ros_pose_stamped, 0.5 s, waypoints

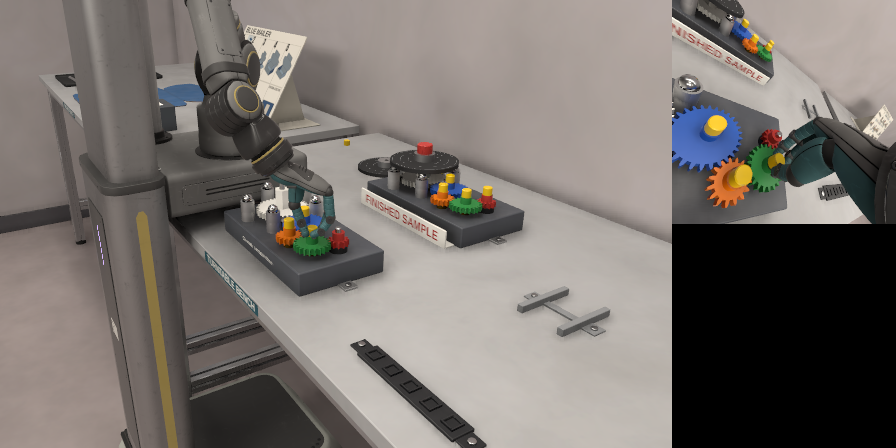R 35 -355 82, 0 -1 -100, 81 -59 1, 4, tips 9 31 104, 18 50 105, 3 44 104. Base. Camera -381 -1094 457, 48 78 -40, 85 -53 0
pose: {position: {x: 0.0350, y: -0.3548, z: 0.0822}, orientation: {x: 0.892, y: 0.452, z: -0.002, w: 0.004}}
gripper: {position: 0.0036}
thumb: {thumb_x: 0.0089, thumb_y: 0.0305, thumb_z: 0.1043}
index: {index_x: 0.0184, index_y: 0.0499, index_z: 0.1051}
middle: {middle_x: 0.0031, middle_y: 0.0436, middle_z: 0.1037}
base: {forward: 0.0000, left: 0.0000, turn_left: 0.000}

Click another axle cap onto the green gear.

pose: {position: {x: 0.0352, y: -0.3555, z: 0.0754}, orientation: {x: 0.892, y: 0.452, z: -0.002, w: 0.002}}
gripper: {position: 0.0000}
thumb: {thumb_x: 0.0165, thumb_y: 0.0588, thumb_z: 0.0905}
index: {index_x: 0.0163, index_y: 0.0300, index_z: 0.0962}
middle: {middle_x: 0.0039, middle_y: 0.0393, middle_z: 0.1011}
